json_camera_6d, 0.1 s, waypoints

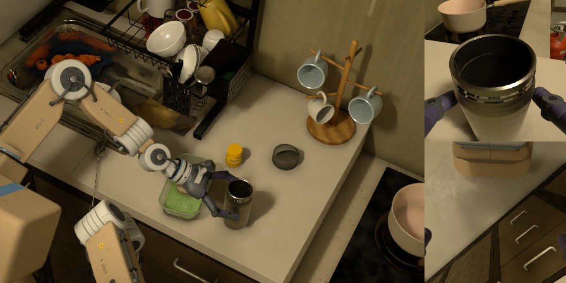R -186 330 1514, -7 65 75, -28 -74 61, 126, tips 0 -74 146, 0 74 147. L 60 147 1741, 84 46 29, -18 74 -65, 73, tips 0 45 146, 0 -45 147. Camera 2340, 7 -65 -76
{"right": {"position": [-0.186, 0.330, 1.514], "rotation": [-0.957, 0.168, -0.235, -0.280, -0.739, 0.612], "gripper": 0.126, "thumb": [0.000, -0.074, 0.146], "index": [0.000, 0.074, 0.147]}, "left": {"position": [0.060, 0.147, 1.741], "rotation": [0.517, -0.490, -0.702, -0.182, 0.738, -0.649], "gripper": 0.073, "thumb": [0.000, 0.045, 0.146], "index": [0.000, -0.045, 0.147]}}

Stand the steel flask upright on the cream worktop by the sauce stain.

{"right": {"position": [-0.187, 0.329, 1.515], "rotation": [-0.957, 0.170, -0.234, -0.280, -0.740, 0.612], "gripper": 0.126, "thumb": [0.000, -0.074, 0.146], "index": [0.000, 0.074, 0.147]}, "left": {"position": [0.060, 0.147, 1.741], "rotation": [0.514, -0.494, -0.701, -0.181, 0.736, -0.652], "gripper": 0.126, "thumb": [0.000, 0.074, 0.146], "index": [0.000, -0.073, 0.147]}}
